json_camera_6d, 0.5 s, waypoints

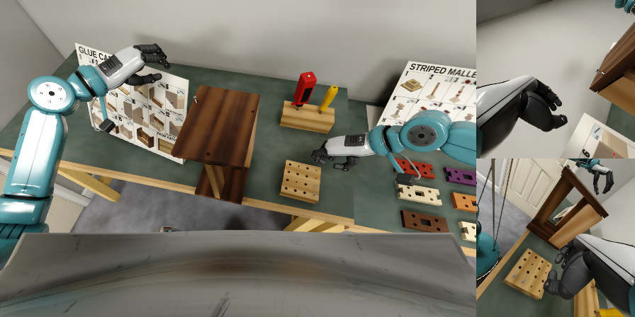R 247 18 570, 0 47 88, -93 -33 18, 9, tips 18 30 106, 18 64 108, 6 43 74. L -194 -221 517, 42 -25 87, -62 62 48, 21, tips 15 -29 124, 21 -64 126, 4 -65 125. Base. Head 0 62. Camera 1478, 0 -47 -88
{"right": {"position": [0.247, 0.018, 0.570], "rotation": [-0.371, 0.818, -0.439, -0.929, -0.325, 0.178], "gripper": 0.009, "thumb": [0.018, 0.030, 0.106], "index": [0.018, 0.064, 0.108], "middle": [0.006, 0.043, 0.074]}, "left": {"position": [-0.194, -0.221, 0.517], "rotation": [0.662, 0.742, -0.105, -0.619, 0.621, 0.481], "gripper": 0.021, "thumb": [0.015, -0.029, 0.124], "index": [0.021, -0.064, 0.126], "middle": [0.004, -0.065, 0.125]}, "base": [0.000, 0.000, 0.000], "head": [0.000, 1.084]}

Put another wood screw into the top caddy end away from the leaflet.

{"right": {"position": [0.252, 0.093, 0.686], "rotation": [-0.371, 0.819, -0.438, -0.929, -0.325, 0.180], "gripper": 0.009, "thumb": [0.018, 0.030, 0.106], "index": [0.018, 0.064, 0.108], "middle": [0.007, 0.043, 0.074]}, "left": {"position": [-0.193, -0.221, 0.517], "rotation": [0.662, 0.742, -0.105, -0.619, 0.621, 0.481], "gripper": 0.021, "thumb": [0.015, -0.028, 0.125], "index": [0.021, -0.064, 0.126], "middle": [0.004, -0.065, 0.125]}, "base": [0.000, 0.000, 0.000], "head": [0.001, 1.083]}
